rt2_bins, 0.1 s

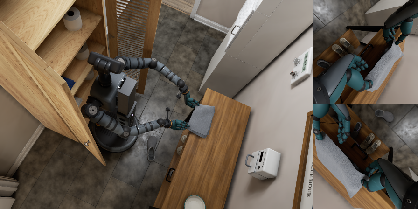R -566 -263 817, -100 3 -9, 10 24 -97, 8, tips 16 36 123, 21 60 125, 4 59 124, -13 55 122, -28 57 109. L -553 -88 808, -98 -17 8, -1 48 88, 44, tips 15 -17 125, 21 -76 126, 4 -76 126, -13 -77 122, -27 -80 110. Camera -346 549 2402, 4 -39 -92, -91 -39 13

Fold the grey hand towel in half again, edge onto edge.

0 128 128 128 128 128 128 255 128 128 128 128 128 128 128 128 128 128 128 128 128 128 128 127 127 127 128 128 128 164 128 127 128 128 129 128 128 130 128 128 129 128 128 128 128
